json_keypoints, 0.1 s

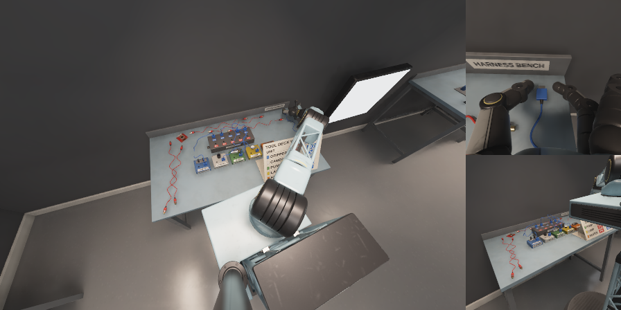R 826 -719 905, 85 -9 -52, -12 -99 -2, 35, tips 0 -30 176, 30 123 159, 0 28 178, -30 124 157. Camera 3 175 1889, 49 -21 -85, -40 -92 0
{"arm": {"points": [724.5, -707.9, 967.7, 829.6, -691.4, 905.6, 822.9, -746.5, 904.5], "thumb": [0.0, -30.3, 176.0], "index": [30.3, 122.6, 158.9], "middle": [0.0, 28.5, 177.8], "ring": [-30.3, 124.3, 157.3]}}

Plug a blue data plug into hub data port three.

{"arm": {"points": [722.3, -706.0, 952.6, 827.6, -690.3, 890.4, 820.4, -745.5, 889.3], "thumb": [0.0, -30.3, 176.1], "index": [30.3, 125.8, 156.2], "middle": [0.0, 28.4, 177.9], "ring": [-30.3, 124.5, 157.6]}}
